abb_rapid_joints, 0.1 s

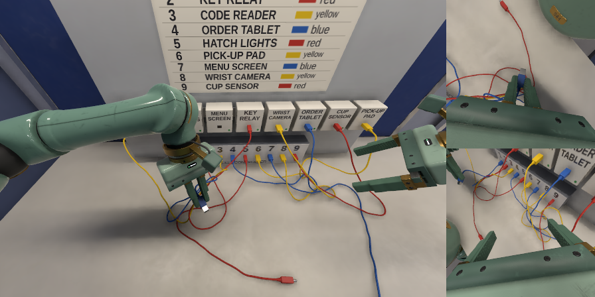R joints -43 79 64 130 132 -79 -5, 392 -324 211, 35 54 -77, 83 -55 0, 108. L joints 94 26 -82 112 138 -108 -29, 370 38 149, -26 -16 -95, -50 86 -1, 14. Torso joints 280. Base. Head -3 44. Camera 172 -5 499, 72 -4 -70, -5 -100 0
T_ROB_R: MoveAbsJ [-42.5,78.8,63.9,130.0,132.0,-79.0,-4.9], vmax, fine, tool0;
T_ROB_R: g_MoveTo 107.9;
T_ROB_L: MoveAbsJ [93.9,26.3,-81.7,112.3,137.6,-108.0,-28.9], vmax, fine, tool0;
T_ROB_L: g_MoveTo 14.1;
Set_torso [279.8];
Set_base [0.0,0.0,0.0];
Set_head [-3.0,44.1];

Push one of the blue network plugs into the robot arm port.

T_ROB_L: MoveAbsJ [94.4,28.6,-81.6,113.5,136.2,-104.4,-23.0], vmax, fine, tool0;
T_ROB_L: g_MoveTo 0.0;
Set_base [0.0,0.2,0.0];
